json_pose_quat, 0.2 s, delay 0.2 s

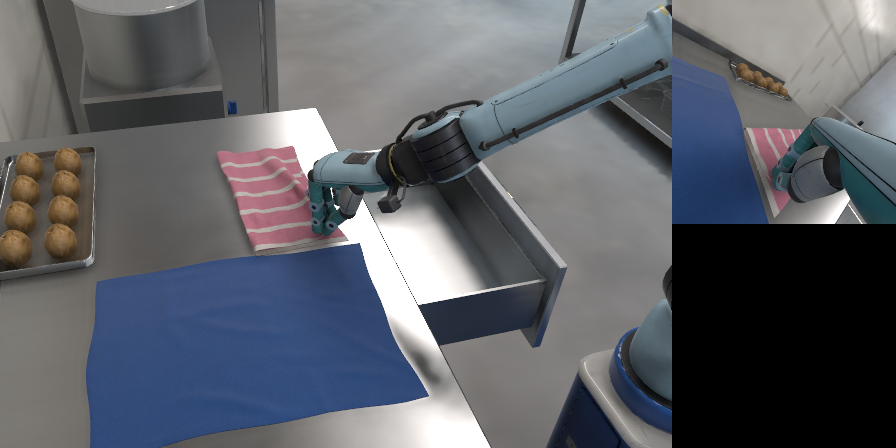R 525 542 877, 18 18 -97, 68 68 25, 0, tips 18 49 148, 25 60 149, 3 59 150, -15 57 145, -32 60 130. Camera -235 748 1509, 75 -22 -63, -27 -96 3
{"arm": {"position": [0.525, 0.542, 0.877], "rotation": [0.049, 0.380, 0.917, 0.116], "gripper": 0.000, "thumb": [0.018, 0.049, 0.148], "index": [0.025, 0.060, 0.149], "middle": [0.003, 0.059, 0.150], "ring": [-0.015, 0.057, 0.145], "little": [-0.032, 0.060, 0.130]}}

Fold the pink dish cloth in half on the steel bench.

{"arm": {"position": [0.522, 0.539, 0.876], "thumb": [0.019, 0.052, 0.146], "index": [0.025, 0.061, 0.149], "middle": [0.004, 0.062, 0.149], "ring": [-0.015, 0.064, 0.145], "little": [-0.032, 0.066, 0.130]}}
